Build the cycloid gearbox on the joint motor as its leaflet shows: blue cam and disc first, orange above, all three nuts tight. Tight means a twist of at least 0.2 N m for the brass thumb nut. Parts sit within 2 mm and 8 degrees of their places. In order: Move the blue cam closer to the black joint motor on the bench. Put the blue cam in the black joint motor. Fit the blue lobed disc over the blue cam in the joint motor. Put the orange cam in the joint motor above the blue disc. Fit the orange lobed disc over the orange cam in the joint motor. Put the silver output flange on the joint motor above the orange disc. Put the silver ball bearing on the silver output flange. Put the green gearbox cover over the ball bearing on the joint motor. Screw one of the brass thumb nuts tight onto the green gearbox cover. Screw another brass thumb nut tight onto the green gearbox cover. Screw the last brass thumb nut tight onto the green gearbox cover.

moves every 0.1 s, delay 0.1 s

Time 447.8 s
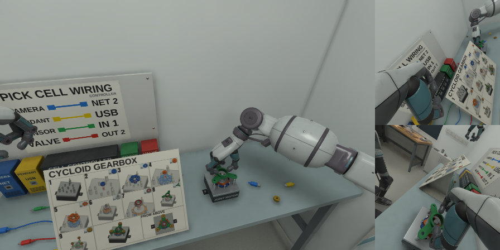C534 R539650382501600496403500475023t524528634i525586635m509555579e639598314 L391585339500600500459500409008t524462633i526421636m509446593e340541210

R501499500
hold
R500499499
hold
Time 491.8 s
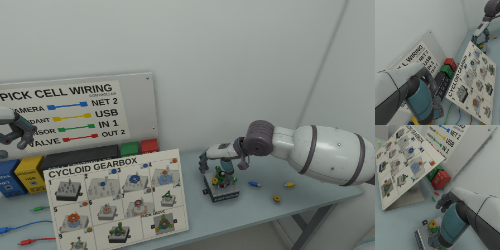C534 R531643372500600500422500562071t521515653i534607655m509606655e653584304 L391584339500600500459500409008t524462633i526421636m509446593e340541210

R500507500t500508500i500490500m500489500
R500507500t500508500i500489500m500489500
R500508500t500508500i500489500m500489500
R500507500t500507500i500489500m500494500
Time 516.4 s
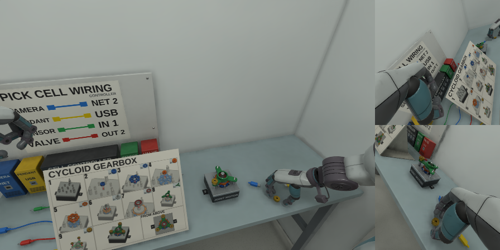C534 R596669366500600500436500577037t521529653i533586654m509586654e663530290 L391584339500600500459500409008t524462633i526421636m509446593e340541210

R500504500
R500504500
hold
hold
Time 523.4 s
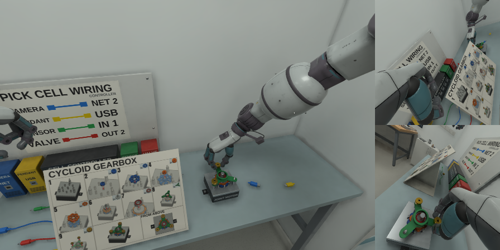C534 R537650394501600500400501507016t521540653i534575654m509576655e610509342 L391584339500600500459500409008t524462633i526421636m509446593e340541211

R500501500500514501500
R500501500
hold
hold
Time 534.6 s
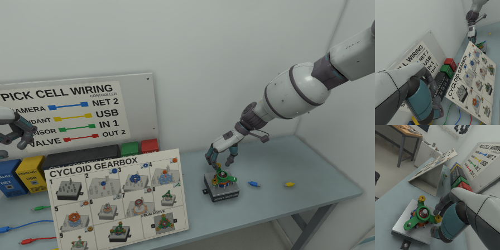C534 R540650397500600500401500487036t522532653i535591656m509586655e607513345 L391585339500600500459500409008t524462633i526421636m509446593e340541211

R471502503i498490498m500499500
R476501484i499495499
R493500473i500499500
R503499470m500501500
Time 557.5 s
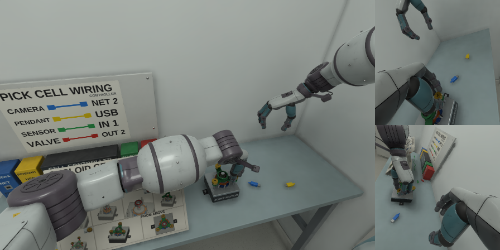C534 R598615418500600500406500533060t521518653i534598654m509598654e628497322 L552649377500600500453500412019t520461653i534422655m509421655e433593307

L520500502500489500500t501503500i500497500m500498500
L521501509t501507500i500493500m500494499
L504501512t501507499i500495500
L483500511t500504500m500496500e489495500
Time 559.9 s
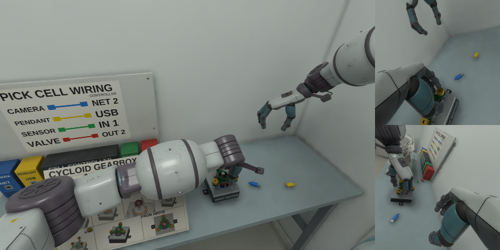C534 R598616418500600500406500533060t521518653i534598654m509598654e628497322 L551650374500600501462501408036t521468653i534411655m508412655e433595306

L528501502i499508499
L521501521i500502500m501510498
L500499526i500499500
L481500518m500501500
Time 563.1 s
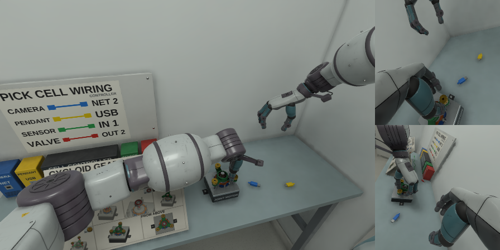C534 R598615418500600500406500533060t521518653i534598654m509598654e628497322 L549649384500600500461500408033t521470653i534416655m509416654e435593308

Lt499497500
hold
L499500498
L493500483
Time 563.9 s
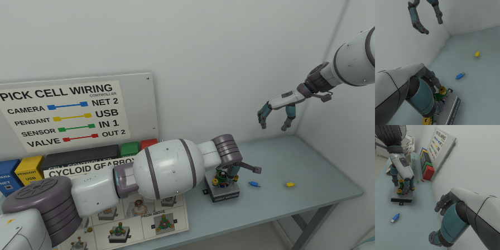C534 R598615418500600500406500533060t521518653i534598654m509598654e628497322 L549649375501600501462501408036t521467653i534407656m509415655e432595305

L529502487i499511498e521500505
L528500502i499509498e525496507
L521501520i500502500m500509498e527494508
L500500525i500498501
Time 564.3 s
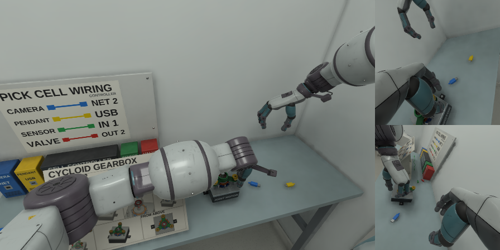C534 R597615418500600500406500533060t521518653i534598654m509598654e627497322 L558650377500600500461500408031t521468653i533419654m509415654e440594308

L481499518m500501500
L472498514m500499500
L471497512
L474498497t493494499
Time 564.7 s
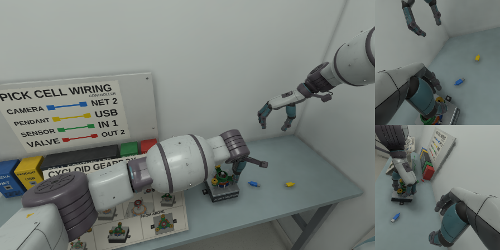C534 R598615418500600500406500533060t521518653i534598654m509598654e628497322 L550649383500600500461500408037t524474654i533416655m509416654e435593308

L483500478t495493498e475502493
L501502475t499498500e490503496
L517501484t501500500e510502501
L529503484m500504499e521503504
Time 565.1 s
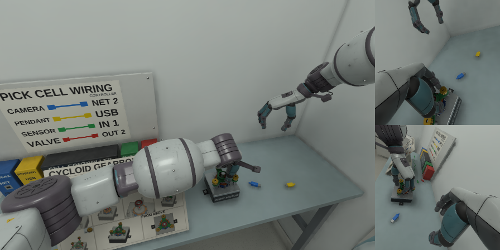C534 R598616418500600500406500533060t521518653i534598654m509598654e628497322 L548649376501600501462501408035t520468653i533409656m509415654e431595306

L531503485i500508498
L528502503i500507499
L521500522i500501500m500508498
L500499527
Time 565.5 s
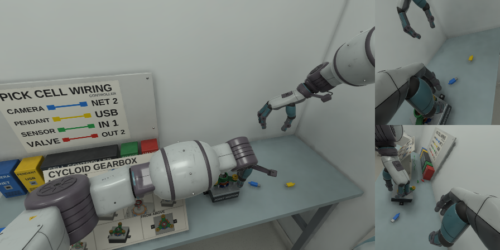C534 R598615418500600500406500533060t521518653i534598654m509598654e627497322 L559650377500600500461500408031t521468653i534418654m509416654e441595308

L481500518i500498500
L472500513m500500501e480496498
L472498512t495499500
L473499496t491495499m500499500
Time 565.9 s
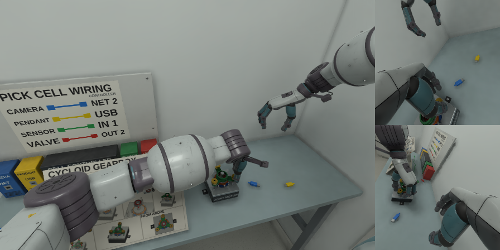C534 R597615418500600500406500533060t521518653i534598654m509598654e627497323 L551649383500600500461500408040t526476654i534416654m509416655e436593308

L480501476t493490498
L498503474t498497499
L515502485t501499500
L528503485t502501500i500506499m500504499e520501505
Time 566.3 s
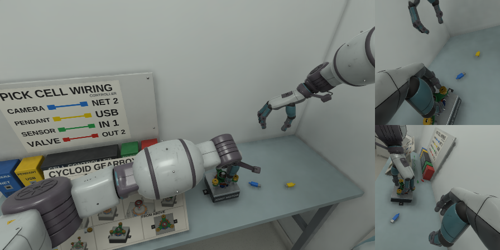C534 R598616418500600500406500533060t521518653i534598654m509598654e628497322 L548650376501600501462501408035t520467653i534409655m509414654e431596305

L531501484i500509499
L526499502i500508499
L518500520i500502500m500509498
L497499526i500499500m500505499
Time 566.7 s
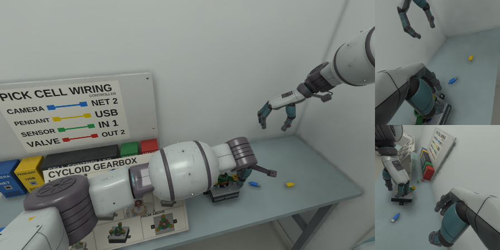C534 R598615418500600500406500533060t521518653i534598654m509598654e627497322 L558650377500600500461500408031t521468653i534418654m509415654e440595308

L481499519i500498500m500501500
L473500514i500498500e481495498
L473499512m500499500
L476498495t494493499
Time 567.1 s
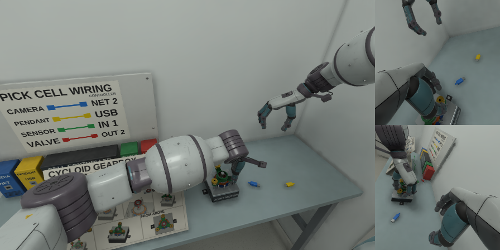C534 R597615418500600500406500533060t521518653i534598654m509598654e628497322 L549650383500600500461500408035t523472653i534416654m509417654e435593308

L483500475
L500502473t500499500
L517502483m500501500
L528504483i500506499m500506499e520502505
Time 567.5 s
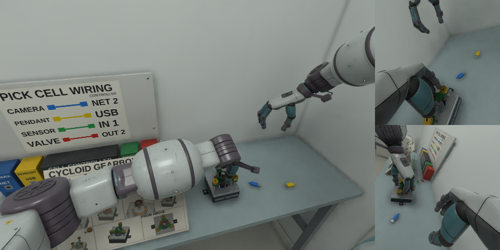C534 R598616418500600500406500533060t521518653i534598654m509598654e628497322 L548650376501600501462501408037t521468653i534408655m509414655e431596305

L530503484i500510499
L528501503i499510498
L524502522i500503500m501510498
L502499527i500499500m500507498
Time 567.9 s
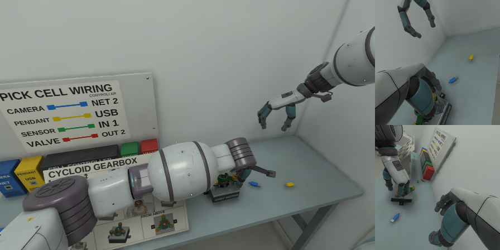C534 R598615417500600500406500533060t521518653i534598654m509598654e628497322 L558651377500600500461500408031t521468653i533418654m509415655e440596308

L483498517m500501500
L473498512e480495498
L473498511m500498500
L475498496t492495499
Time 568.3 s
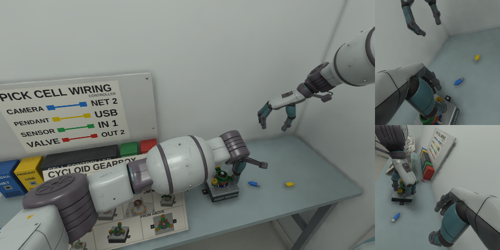C534 R598615418500600500406500533060t521518653i534598654m509598654e628497322 L550650383500600500461500408037t524474654i534416654m509416654e435594308

L482501476t494492499
L500502474t499498500
L516501484
L525505488t502501500e519501505
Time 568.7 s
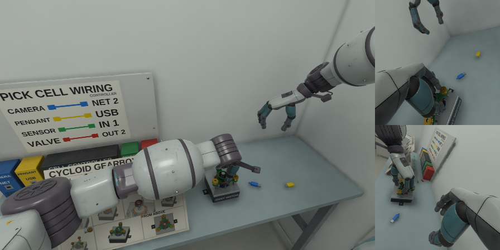C534 R598615418500600500406500533060t521518653i534598654m509598654e628497322 L549649376501600501462502408032t520467653i533414654m510414654e431596305

L522507493
L511509503i501501501
L501508511498499501500m501503500
L497506511499485500500m501504501
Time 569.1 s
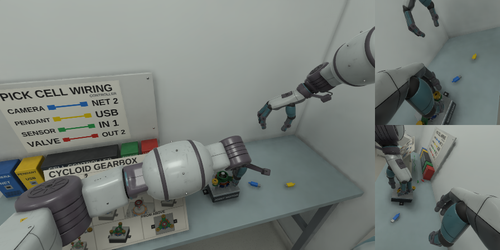C534 R598616417500600500406500533060t521518653i534598654m509598654e627497322 L552651376500600500462500407032t521468653i534416655m509415654e435596306

L498500506500470500500m500502501e522507501
L501499500500462500500e532508501
L502498499500463501500m500499500
L502499500500476501500
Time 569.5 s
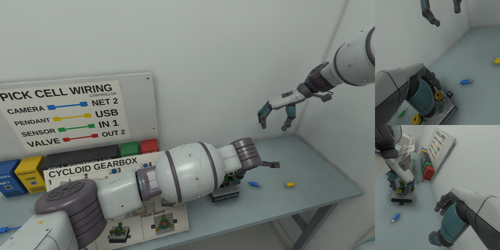C534 R597615418500600500406500533060t521518653i534598654m509598654e628497322 L551651378501600499507499400031t521468653i534416655m509416655e445600307

L501500500501490501500
hold
hold
hold
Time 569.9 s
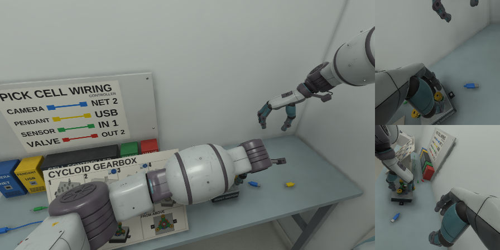C534 R598616418500600500406500533060t521518653i534598654m509598654e628497322 L552651378501600500516500401032t521468653i534416655m509416655e448600306

hold
Lt500497501i500504500m500504500
Lt500496501i500506500m500506500
Lt500495500i500506500
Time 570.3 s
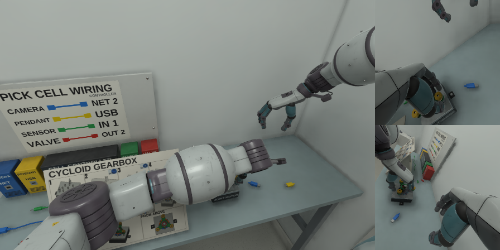C534 R597616418500600500406500533060t521518653i534598654m509598654e627497322 L551651378500600500516500401027t521466654i534419655m509419655e448600307

Lt500494500i500506500m500506500
Lt500494500i500506500m500506500
Lt500495500i500507500m500506500
L501501500500503500500t500500499i500501499m500506499
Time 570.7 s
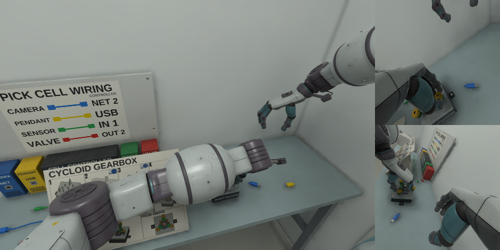C534 R598616418500600500406500533060t521518653i534598654m509598654e628497322 L552651378500600501516500401017t521462654i534424656m510425655e448600307

L501501500499509500500t501487496i498508497m499506497
L501501500499515500500t503474491i497513495m499510495
L501500500500519500500t504465487i497518494m498514493e483493501
L500500500500521500500t503472490i498515495m499510495
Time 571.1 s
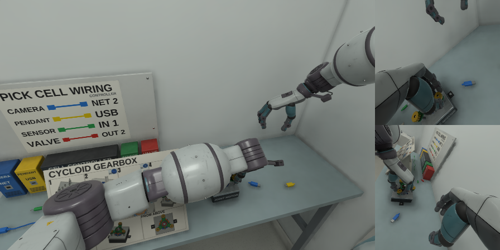C534 R598616418500600500406500533060t521518653i534598654m509598654e628497322 L552651378500600500498500400013t522460653i534425655m509427654e444599307

L500499500500522500500t502477492i498513495m500509496
L500499500500522499500t501474491i497515495m500509496
L500499500500523499500t500471489i496517494m500510495
L501499500500523499500t500468487i496519493m500512494e484490501
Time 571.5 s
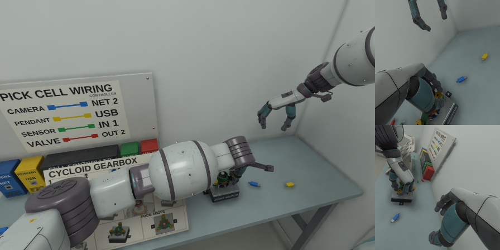C534 R598616418500600500406500533060t521518653i534598654m509598654e628497322 L551651378499600500468500405012t525459653i534424655m508428654e436596306

L500499500500523499500
L500499499500519499500t499469488m500511495
L501499499499514499500t497469488
L501499499499509500500
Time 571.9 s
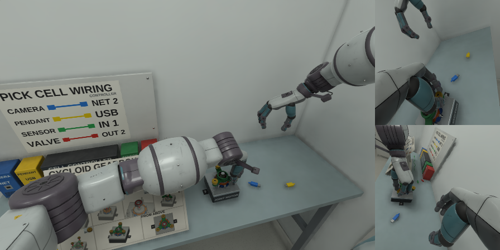C534 R598616418500600500406500533060t521518653i534598654m509598654e628497322 L551651378500600500444500417012t526459653i534424655m508429653e432593307

L501498499500508500500
L501498499500508500500
L500500499500498500500
Lt495469487m500509495
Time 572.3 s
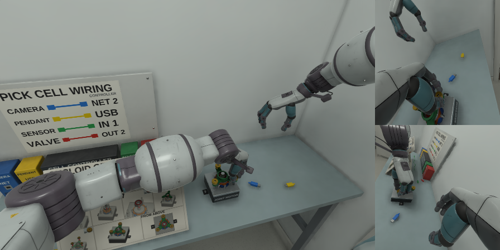C534 R598616418500600500406500533060t521518653i534598654m509598654e628497322 L551651378500600500439500421012t526459653i534424655m508429653e431592307

hold
hold
hold
Lt495470487
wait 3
Lt494470488m500510496
hold
hold
L500500499500499500500t497484495i498511497m500505498
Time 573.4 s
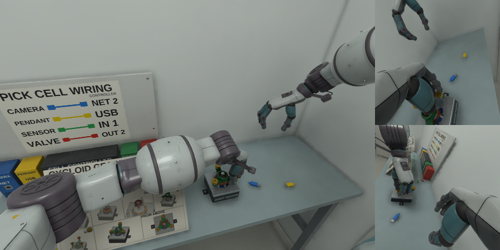C534 R598616418500600500406500533060t521518653i534598654m509598654e628497322 L551651378500600500442500419012t523459653i534423655m509428654e431593307

L500500499500498500500t501500500i500501500m500500499
Lt501500500i500499500
L500500499500499501500t501501500m500499500
L501498499i499500500
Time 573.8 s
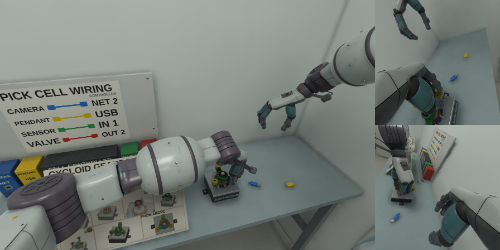C534 R598616418500600500406500533060t521518653i534598654m509598654e628497322 L551651378500600501444500417016t524460653i535421656m509427654e432593307

L501496500t500501500i499500500m500499500
L501491500t500505499i499496499m500495499
L501486500t499508499i499493498m500490499
L500483500t498507500i500495499m500490500
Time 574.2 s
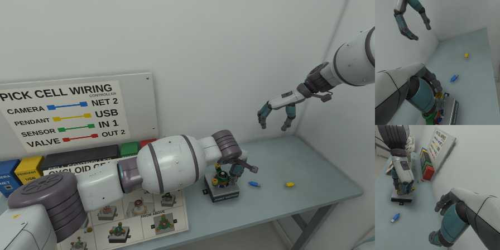C534 R598616418500600500406500533060t521518653i534598654m509598654e628497322 L551648378499600501444500417021t524463653i534419655m509424653e432592307

L499484500t498503501i500498500m500495501
L499488501i500501500
L500492501e499493502
L500496500i500501500e499495502
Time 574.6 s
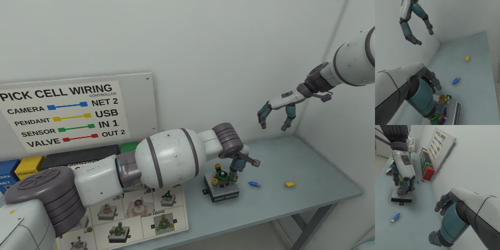C534 R598616418500600500406500533060t521518653i534598654m509598654e628497322 L551643378499600501444500417031t522468653i534416655m509416654e431589308

L500498500e499497501
hold
hold
L499488499t499501500i500498500m500498501
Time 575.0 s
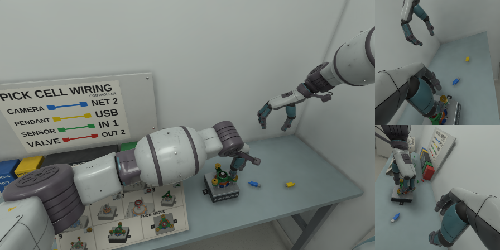C534 R598615418500600500406500533060t521518653i534598654m509598654e628497322 L551642378499600501444500417031t522468654i534417655m509417654e431588308

L496474497500499500500t499505500i500495500m500495501
L488458489500497500500t499508500i500492500m500492500
L480452478499496500500t500511500i500490500m500490500e474472500
L471451470499495500500t500511500i500489500m500489500e463456500
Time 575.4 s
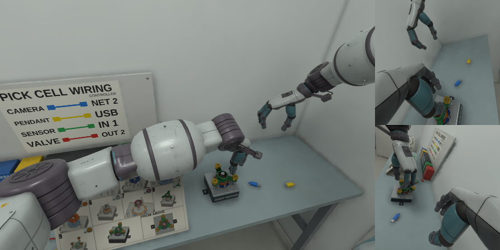C534 R597616417500600500406500533060t521518653i534598654m509598654e627497322 L548630375500600501447500415042t521473654i534410655m509410655e425582309

L465455467499495500500t500512500i500489500m500489500e459456496
L462459465499495500500i500492500m500491500e458468491
L461459465499495500500i500495500e460477487
L460459465499495501500e461478485
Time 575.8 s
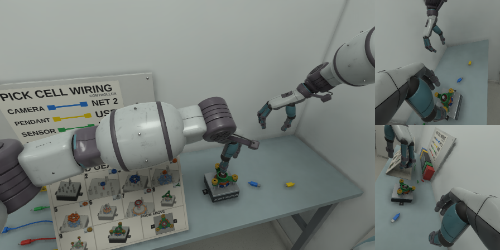C534 R598616418500600500406500533060t521518653i534598654m509598654e628497322 L534612362500600501453501412067t521486654i534398655m509398655e408568305

L460461466498496501500e463477484
L467468471498497501500e470481485
L474475478498497501500e478485488
L483482485e486488492
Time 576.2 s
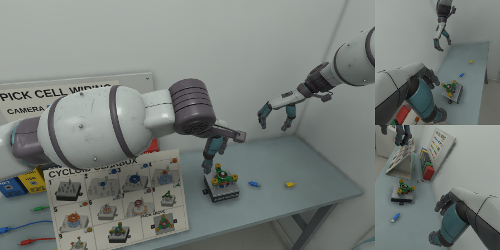C534 R598616418500600500406500533060t521518653i534598654m509598654e628497322 L520597349500600501458501409070t521487654i534397655m509396655e395561299

L490489490e490492495
L495495495
hold
hold
